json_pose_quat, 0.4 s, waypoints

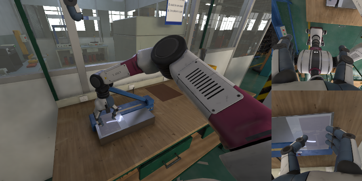R 626 -134 127, 0 0 -100, 0 100 0, 51, tips 0 -35 145, 23 33 147, 0 33 147, -23 33 147. L 389 9 586, 0 0 -100, 0 -100 0, 126, tips 0 76 145, 23 -74 147, 0 -74 147, -23 -74 147. Camera 138 -44 556, 77 -43 -47, -48 -87 0
{"right": {"position": [0.626, -0.134, 0.127], "rotation": [0.000, 0.000, -1.000, 0.000], "gripper": 0.051, "thumb": [0.000, -0.035, 0.145], "index": [0.023, 0.033, 0.147], "middle": [0.000, 0.033, 0.147], "ring": [-0.023, 0.033, 0.147]}, "left": {"position": [0.389, 0.009, 0.586], "rotation": [0.000, -1.000, 0.000, 0.000], "gripper": 0.126, "thumb": [0.000, 0.076, 0.145], "index": [0.023, -0.074, 0.147], "middle": [0.000, -0.074, 0.147], "ring": [-0.023, -0.074, 0.147]}}

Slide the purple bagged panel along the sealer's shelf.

{"right": {"position": [0.626, -0.134, 0.108], "rotation": [0.000, 0.000, -1.000, -0.010], "thumb": [0.000, -0.036, 0.145], "index": [0.023, 0.033, 0.146], "middle": [0.000, 0.033, 0.146], "ring": [-0.023, 0.033, 0.146]}, "left": {"position": [0.389, 0.009, 0.585]}}
